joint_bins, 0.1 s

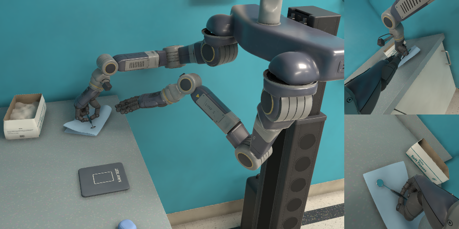R joints 70 69 -85 84 62 -64 10, 533 -384 882, -12 -3 -99, 99 5 -12, 0, tips 18 35 106, 19 55 108, 7 44 66, -10 42 58, -22 41 53. L joints -94 34 34 95 -39 -72 23, 345 -240 940, 21 -19 -96, -85 45 -28, 30, tips 56 -104 74, 26 -144 97, 4 -153 103, -17 -142 101, -39 -121 88. Torso joints 568. Camera 604 929 1584, -26 -85 -46, -96 29 1

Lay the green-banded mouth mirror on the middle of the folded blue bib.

128 128 128 128 128 128 128 22 128 126 128 128 130 128 128 127 129 128 128 129 128 128 129 128 128 128 128 128 128 128 79 128 128 128 128 128 128 128 128 128 128 128 128 128 128 128 128
